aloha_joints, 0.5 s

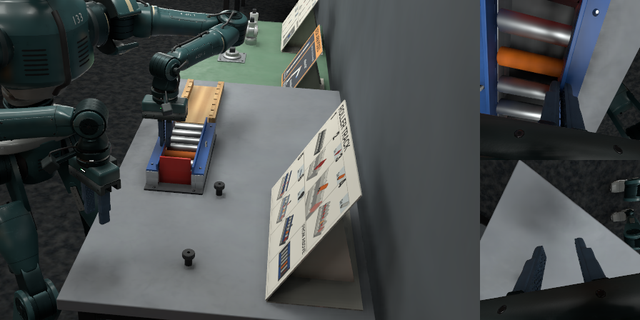R joints 84 34 -82 86 -95 95 -39, 520 -168 123, 0 0 -100, -100 0 0, 40. L joints 81 59 -94 140 78 -86 32, 289 195 70, 0 1 -100, -76 -65 0, 4. Torso joints 407. Base. Camera 1458 -749 858, -60 63 -49, 70 71 5
[1.415, 1.037, -1.642, 2.436, 1.366, -1.508, 0.551, 0.04, 1.469, 0.601, -1.424, 1.502, -1.662, 1.653, -0.682, 0.37, 0.407, 0.000, 0.000, 0.000]

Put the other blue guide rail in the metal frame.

[1.416, 1.045, -1.639, 2.454, 1.352, -1.502, 0.561, 0.00, 1.469, 0.601, -1.424, 1.502, -1.662, 1.653, -0.682, 0.37, 0.407, 0.000, 0.000, 0.000]
